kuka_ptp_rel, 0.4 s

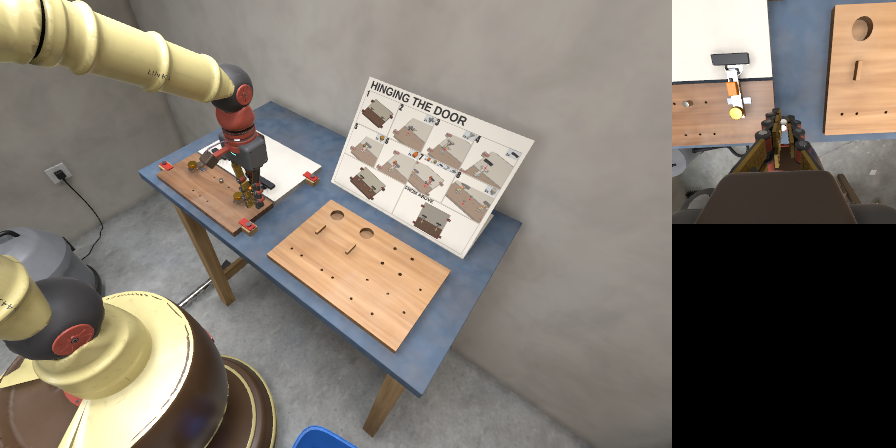R joints -2 -12 28 109 -1 55 2, 454 10 73, 0 -2 -100, 0 -100 2, 8. Torso joints 58. Base. Camera 127 -486 642, 52 40 -76, 63 -78 2

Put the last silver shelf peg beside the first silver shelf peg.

PTP_REL {A1 -13.24, A2 -0.81, A3 0.15, A4 1.02, A5 0.01, A6 -0.34, A7 13.24}
GRIP(0.0)
